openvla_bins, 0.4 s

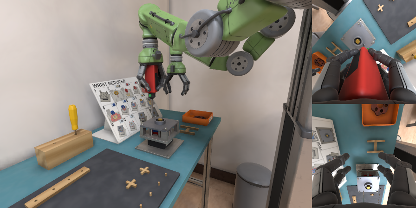R 104 -63 858, 2 97 24, 86 11 -50, 69, tips 19 -42 146, 18 43 147, -18 43 146, -18 -43 146. L -18 -66 663, 2 97 26, -95 10 -31, 20, tips 20 16 145, 18 -20 146, -18 -17 146, -18 16 145. Base. Camera 350, -2 -97 -25

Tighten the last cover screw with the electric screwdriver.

128 128 127 128 128 128 140 128 128 128 128 128 128 128 128 128 128 128 128 159 141 83 128 128 128 10 128 128 128 128 128 128 128 128 128 128 128 128 128 128 128
